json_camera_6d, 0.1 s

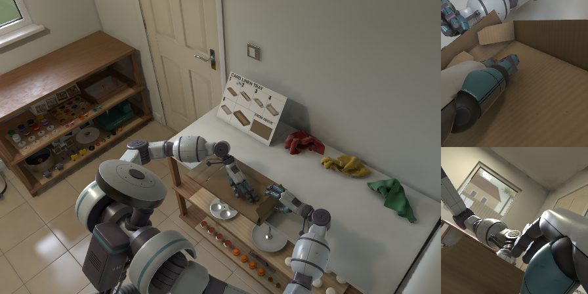R 246 254 1713, -54 9 84, -50 -83 -23, 72, tips 21 11 153, 30 103 155, 5 104 154. L 101 240 1918, 19 79 58, -58 -38 72, 35, tips 73 -128 92, 38 -178 119, 6 -189 126. Base. Camera 2293, -6 -71 -71
{"right": {"position": [0.246, 0.254, 1.713], "rotation": [-0.677, 0.547, -0.494, -0.503, -0.832, -0.233], "gripper": 0.072, "thumb": [0.021, 0.011, 0.153], "index": [0.030, 0.103, 0.155], "middle": [0.005, 0.104, 0.154]}, "left": {"position": [0.101, 0.240, 1.918], "rotation": [-0.789, 0.473, -0.392, -0.584, -0.381, 0.717], "gripper": 0.035, "thumb": [0.073, -0.128, 0.092], "index": [0.038, -0.178, 0.119], "middle": [0.006, -0.189, 0.126]}, "base": [0.000, 0.000, 0.000]}

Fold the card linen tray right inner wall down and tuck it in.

{"right": {"position": [0.249, 0.258, 1.713], "rotation": [-0.677, 0.546, -0.494, -0.486, -0.835, -0.259], "gripper": 0.063, "thumb": [0.022, 0.017, 0.153], "index": [0.030, 0.100, 0.155], "middle": [0.005, 0.102, 0.154]}, "left": {"position": [0.099, 0.246, 1.927], "rotation": [-0.788, 0.465, -0.404, -0.599, -0.428, 0.676], "gripper": 0.021, "thumb": [0.073, -0.128, 0.092], "index": [0.038, -0.177, 0.120], "middle": [0.005, -0.168, 0.145]}, "base": [0.000, 0.000, 0.000]}
